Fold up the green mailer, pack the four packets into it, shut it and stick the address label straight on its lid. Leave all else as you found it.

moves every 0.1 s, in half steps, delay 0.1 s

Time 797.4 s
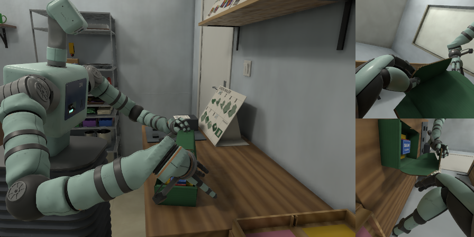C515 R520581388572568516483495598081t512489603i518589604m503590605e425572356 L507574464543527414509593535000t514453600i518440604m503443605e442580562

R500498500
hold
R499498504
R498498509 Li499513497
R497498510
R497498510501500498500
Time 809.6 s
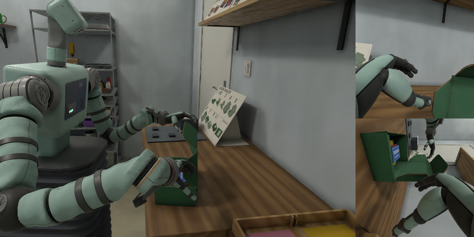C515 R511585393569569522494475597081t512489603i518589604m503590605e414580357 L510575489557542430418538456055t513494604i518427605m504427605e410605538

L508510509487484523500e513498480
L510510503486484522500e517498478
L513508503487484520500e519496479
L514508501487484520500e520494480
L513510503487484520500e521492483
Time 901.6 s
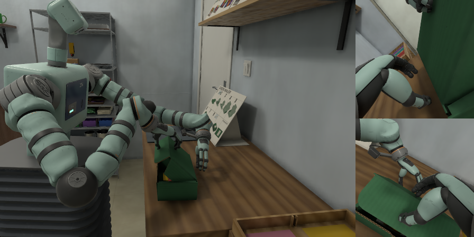C515 R490582452503593535599494508049t513509604i518571605m504571605e441576373 L520606459488593465484533593052t513493604i518428605m503428605e460568531

L475500486
L485496496
R497502500499500494500 L494496501499502502500
R497506500500500490500
R497508500501500488500 L497496500500500500500
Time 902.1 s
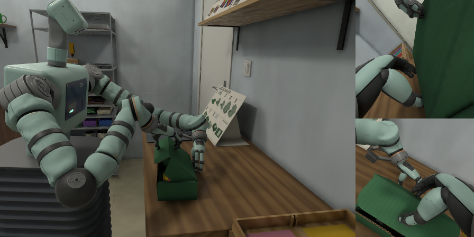C515 R490583451507593535599489508051t513507604i518571605m504571605e439577372 L517606457488593465485533593052t513493604i518428605m503428605e459570532

R496506502501502486500
R496508502502502484500
R494512501502500481500t498502500 L499498502
R494512501500500480500t498503500
R494512501500500480500
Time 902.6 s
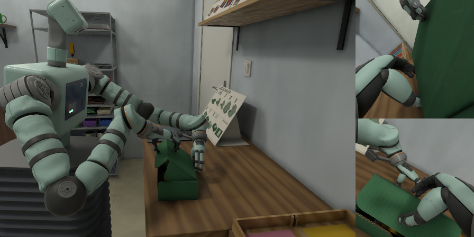C515 R490586451520591536597476507051t513507604i518571605m504571605e433583371 L517606457488593465485533593052t513493604i518428605m503428605e459570532

R496512502502500481500t498504500
R498512503502500484500
R498512503502500484500
R498510503501500486500
R499506502500500490500t499504500
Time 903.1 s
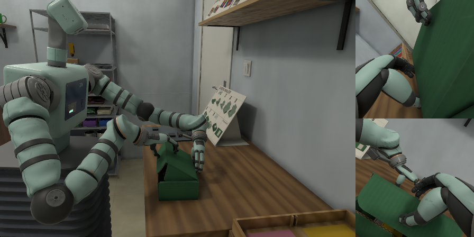C515 R489589452533587537592462506051t512508604i518571605m504571605e426586370 L517606457488593465485533593052t512493604i518428605m503428605e459570532

hold
R499500502
Rt500504500
hold
R502500501501500496500
R502504501500500493500 Lt501501501i500499501
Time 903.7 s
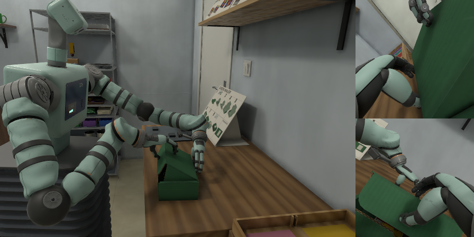C515 R489590452535586538592460506050t512508604i518571605m504571605e424587370 L517606457488593465485533593052t512493604i518428605m503428605e459570532

R500506500500500493500
R500508503500498493500
R499510502500500493500 Li501498500
R497510500502500491500t499503501 Lt501493500i500503500m500502500
R497510500500500490500 Lt501484498i500509499m500505499
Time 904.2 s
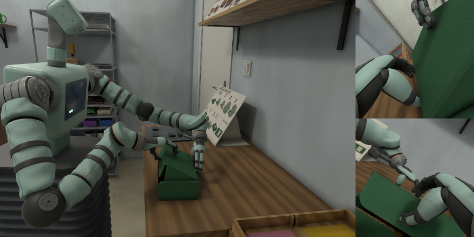C515 R489592451540583538589455506049t513509604i518571605m504571605e421588369 L517606457488593465485533593053t512494605i518427606m503428605e459570532

R497510500499500492500 Lt502476496i500515498m500508499
R499508502t499503500 Lt502482496
Lt501496499i500504499m500501500
Lt500508502i500497501m500497501
Lt500512503i500495501m500496501
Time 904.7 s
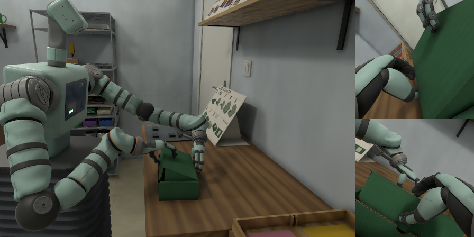C515 R489594451543582538587451506049t513509605i518571605m504571605e419589369 L517606457488593465484533593024t513474602i517439604m504434604e459570532

Rt499502499 Lt500512502i501494501m500496501
R499502502500500503500 Lt500510500i501494500
R499504502501500506500 Lt500508500m500498500
Li501496500
Rt499502500 Lt500504500i500497500m500499500
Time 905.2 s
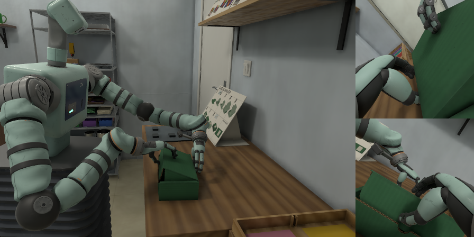C515 R489594451541583539588453506050t513508604i518571605m504571605e419589369 L517606457488593465485533593044t512488604i517432605m503430605e459570532

Li500497500
Rm500499500 Lm500499500
Rt499493500m500499500 Lt501502500
Rt497487500m500499500 Li501498500
Rt497489500m499500500
Rt497489499m499500500
